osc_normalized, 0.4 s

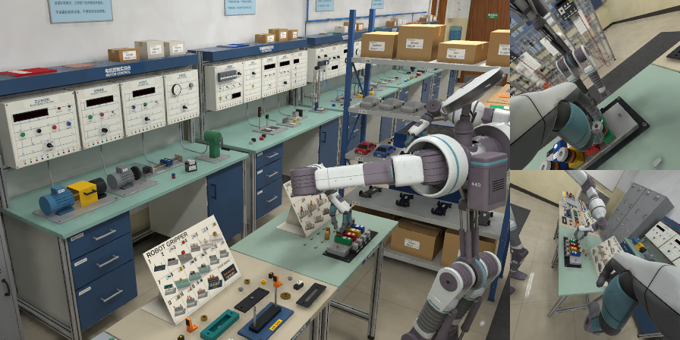R 598 -401 383, 0 0 -100, 17 99 0, 22, tips 24 29 133, 25 88 135, 9 54 92. L 493 208 114, 0 0 -100, 96 29 0, 14, tips 24 -40 153, 34 -77 155, 9 -71 154. Base. Camera -1104 1653 1169, 81 -49 -34, -52 -86 0

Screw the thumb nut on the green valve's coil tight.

[0.000, 0.000, 0.000, 0.000, 0.000, 0.000, 0.63, 0.000, 0.000, 0.000, 0.000, 0.000, 0.000, 0.000, 0.000, 0.000, 0.000, 0.000, 0.000, 0.000, 0.000, 0.000, 0.73, 0.023, 0.143, 0.049, 0.019, -0.100, 0.030, -0.001, -0.043, 0.018, 0.000, 0.000, 0.000]
